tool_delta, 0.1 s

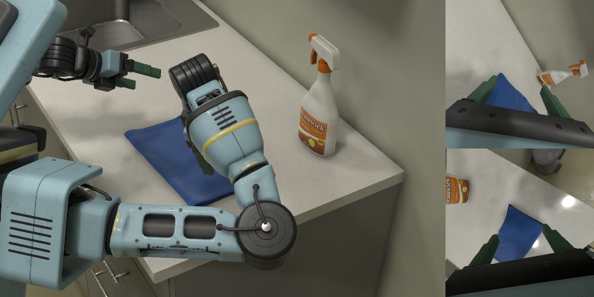R -1 864 1106, 19 95 25, -29 30 -91, 90. L -166 852 1342, 77 50 40, 64 -60 -48, 90. Camera 1007, 1 61 79, 100 -1 0

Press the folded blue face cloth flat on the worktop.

R511486538490497499460 L500499501500500500500
